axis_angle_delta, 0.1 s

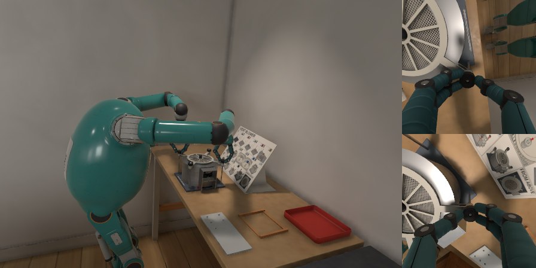R 515 -131 160, 1 0 -100, 77 -64 0, 17, tips 0 -17 145, 12 17 147, -12 18 146. L 333 55 159, 1 -1 -100, -97 24 -1, 17, tips 0 17 145, 12 -17 146, -12 -17 146. Base. Camera -112 -1209 615, 40 88 -25, 92 -39 8

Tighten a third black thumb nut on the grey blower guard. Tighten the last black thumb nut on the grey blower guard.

right position: 0.0 -0.1 0.0; rotation: 0.01 0.01 -1.00 27.0; gripper: 0.2; thumb: 0.0 2.6 -1.4; index: 0.0 -2.2 -1.0; middle: 0.0 -2.1 -0.9
left position: 0.0 0.1 0.1; rotation: 0.01 0.01 -1.00 27.0; gripper: 0.2; thumb: 0.0 -2.7 -1.4; index: 0.0 2.0 -0.9; middle: 0.0 2.2 -0.9
base: 0.0 0.0 0.0
